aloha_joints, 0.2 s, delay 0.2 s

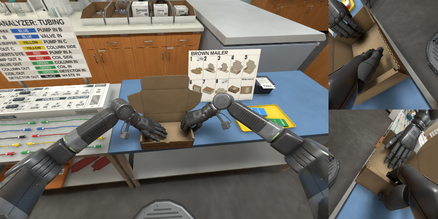R joints 49 43 -55 89 93 -69 -60, 447 -153 829, 0 5 -100, -1 100 5, 4, tips 16 42 122, 21 61 124, 4 61 124, -12 62 120, -28 61 109. L joints 47 28 -57 93 67 -76 -37, 436 72 808, 2 18 -98, -6 98 17, 30, tips 55 -104 74, 26 -144 97, 4 -153 102, -18 -145 97, -39 -121 88. Torso joints 307. Base. Head -3 46. Camera 86 -5 1397, 67 -3 -74, -5 -100 0
[0.822, 0.495, -0.989, 1.631, 1.161, -1.322, -0.653, 0.31, 0.055, -0.104, 0.074, 0.026, -0.144, 0.097, 0.004, -0.153, 0.102, -0.018, -0.145, 0.097, -0.039, -0.121, 0.088, 0.847, 0.742, -0.968, 1.555, 1.626, -1.206, -1.050, 0.04, 0.016, 0.042, 0.122, 0.021, 0.061, 0.124, 0.004, 0.061, 0.124, -0.012, 0.062, 0.120, -0.028, 0.061, 0.109, 0.307, 0.000, 0.000, 0.000, -0.050, 0.801]

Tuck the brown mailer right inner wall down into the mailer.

[0.837, 0.476, -1.023, 1.607, 1.130, -1.361, -0.634, 0.15, 0.055, -0.104, 0.075, 0.026, -0.144, 0.096, 0.006, -0.136, 0.117, -0.018, -0.145, 0.097, -0.040, -0.123, 0.085, 0.896, 0.720, -1.021, 1.583, 1.523, -1.242, -0.942, 0.00, 0.018, 0.064, 0.111, 0.021, 0.051, 0.121, 0.005, 0.054, 0.121, -0.012, 0.061, 0.121, -0.028, 0.059, 0.109, 0.306, 0.000, 0.000, 0.000, -0.052, 0.800]
